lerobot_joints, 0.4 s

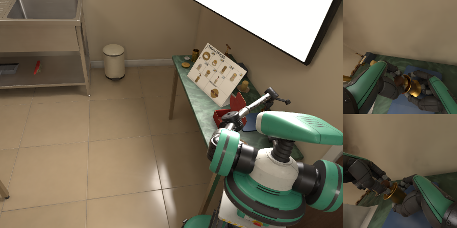R joints 34 -7 -16 73 -28 -17 111, 729 -6 818, 67 72 -19, 73 -68 0, 38, tips 17 21 124, 24 74 125, 6 74 125, -10 41 57, -22 41 52. L joints 83 -1 -51 45 31 -69 29, 733 -3 867, 0 0 -100, -99 14 0, 11, tips 15 -34 124, 23 -60 125, 6 -59 124, -11 -43 56, -22 -42 51. Torso joints 180. Base. Camera -661 261 1920, 70 19 -68, 34 -94 10
{"right_j1.pos": 34.4, "right_j2.pos": -7.4, "right_j3.pos": -15.9, "right_j4.pos": 72.7, "right_j5.pos": -28.4, "right_j6.pos": -17.2, "right_j7.pos": 111.5, "right_grip.pos": 39, "right_thumb_x.pos": 16.6, "right_thumb_y.pos": 21.4, "right_thumb_z.pos": 124.1, "right_index_x.pos": 24.1, "right_index_y.pos": 74.3, "right_index_z.pos": 125.0, "right_middle_x.pos": 6.3, "right_middle_y.pos": 73.6, "right_middle_z.pos": 125.0, "right_ring_x.pos": -10.2, "right_ring_y.pos": 41.2, "right_ring_z.pos": 57.1, "right_little_x.pos": -21.6, "right_little_y.pos": 41.1, "right_little_z.pos": 51.6, "left_j1.pos": 83.2, "left_j2.pos": -0.8, "left_j3.pos": -50.7, "left_j4.pos": 45.4, "left_j5.pos": 31.2, "left_j6.pos": -68.7, "left_j7.pos": 28.6, "left_grip.pos": 12, "left_thumb_x.pos": 15.2, "left_thumb_y.pos": -33.9, "left_thumb_z.pos": 123.5, "left_index_x.pos": 23.4, "left_index_y.pos": -60.5, "left_index_z.pos": 125.3, "left_middle_x.pos": 5.9, "left_middle_y.pos": -59.5, "left_middle_z.pos": 124.5, "left_ring_x.pos": -10.6, "left_ring_y.pos": -43.1, "left_ring_z.pos": 55.9, "left_little_x.pos": -22.2, "left_little_y.pos": -42.2, "left_little_z.pos": 51.0, "t1.pos": 180.0, "forward.pos": 0.0, "left.pos": 0.0, "turn_left.pos": 0.0}

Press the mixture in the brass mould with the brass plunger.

{"right_j1.pos": 34.4, "right_j2.pos": -7.4, "right_j3.pos": -15.8, "right_j4.pos": 72.2, "right_j5.pos": -28.6, "right_j6.pos": -17.0, "right_j7.pos": 111.5, "right_grip.pos": 24, "right_thumb_x.pos": 16.6, "right_thumb_y.pos": 44.4, "right_thumb_z.pos": 118.1, "right_index_x.pos": 22.7, "right_index_y.pos": 61.6, "right_index_z.pos": 122.3, "right_middle_x.pos": 6.1, "right_middle_y.pos": 63.8, "right_middle_z.pos": 121.7, "right_ring_x.pos": -10.5, "right_ring_y.pos": 41.5, "right_ring_z.pos": 56.8, "right_little_x.pos": -21.6, "right_little_y.pos": 42.1, "right_little_z.pos": 50.6, "left_j1.pos": 88.1, "left_j2.pos": -0.7, "left_j3.pos": -48.2, "left_j4.pos": 46.1, "left_j5.pos": 32.4, "left_j6.pos": -75.2, "left_j7.pos": 28.2, "left_grip.pos": 0, "left_thumb_x.pos": 17.7, "left_thumb_y.pos": -53.7, "left_thumb_z.pos": 116.5, "left_index_x.pos": 21.5, "left_index_y.pos": -48.1, "left_index_z.pos": 120.7, "left_middle_x.pos": 5.8, "left_middle_y.pos": -54.5, "left_middle_z.pos": 122.7, "left_ring_x.pos": -10.8, "left_ring_y.pos": -43.3, "left_ring_z.pos": 55.8, "left_little_x.pos": -21.8, "left_little_y.pos": -42.2, "left_little_z.pos": 50.8, "t1.pos": 180.4, "forward.pos": 0.1, "left.pos": 0.0, "turn_left.pos": 0.0}
